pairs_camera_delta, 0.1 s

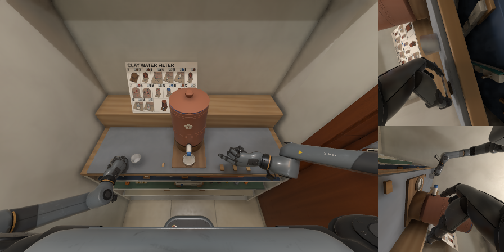R 205 121 620, -38 -38 84, -92 18 -34, 71, tips 16 -13 122, 29 106 123, 6 44 75, -13 40 67. L -421 203 728, -64 -24 73, -67 63 -38, 40, tips 16 -7 124, 27 -82 125, 6 -45 63, -14 -43 57. Base. Head 0 50. Camera 726, 0 -64 -77

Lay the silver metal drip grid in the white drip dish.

R: position x=+0 y=+0 z=+0 grip=-1 thumb thumb_x=+0 thumb_y=+0 thumb_z=+0 index index_x=+0 index_y=+0 index_z=+0 middle middle_x=+0 middle_y=+0 middle_z=+1 ring ring_x=+0 ring_y=+0 ring_z=+0 | L: position x=+0 y=-6 z=-8 rotation rx=+0.0 ry=-0.1 rz=+0.0 grip=-15 thumb thumb_x=+1 thumb_y=-9 thumb_z=+0 index index_x=+0 index_y=+8 index_z=-1 middle middle_x=+0 middle_y=+0 middle_z=+0 ring ring_x=+0 ring_y=+0 ring_z=+0 | base forward=+0 left=+0 turn_left=+0.0 | head pan=+0.2 tilt=+0.0
